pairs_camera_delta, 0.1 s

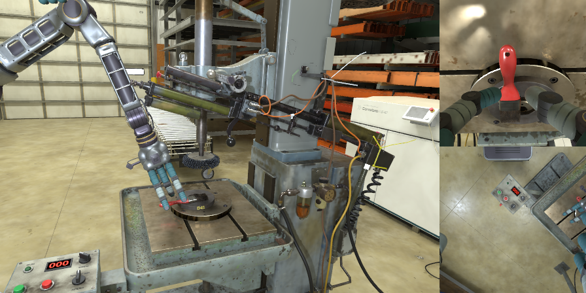R -509 -393 684, -4 97 26, 42 -22 88, 202, tips 0 -119 232, 37 116 235, 0 116 235, -37 116 235. L -224 189 1284, 31 87 38, -33 -27 90, 36, tips 0 34 231, 37 -162 208, 0 -30 233, -37 -160 210. Camera 648, 3 -96 -26

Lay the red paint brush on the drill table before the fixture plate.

R: position x=+0 y=+0 z=+0 rotation rx=+0.1 ry=+0.0 rz=+0.1 thumb thumb_x=+0 thumb_y=+0 thumb_z=+0 index index_x=+0 index_y=+0 index_z=+0 middle middle_x=+0 middle_y=+0 middle_z=+0 ring ring_x=+0 ring_y=+0 ring_z=+0 | L: position x=+10 y=+19 z=+5 rotation rx=-0.4 ry=-0.4 rz=-0.6 grip=+2 thumb thumb_x=+0 thumb_y=+3 thumb_z=+1 index index_x=+0 index_y=-2 index_z=-2 middle middle_x=+0 middle_y=-4 middle_z=+2 ring ring_x=+0 ring_y=-4 ring_z=-4
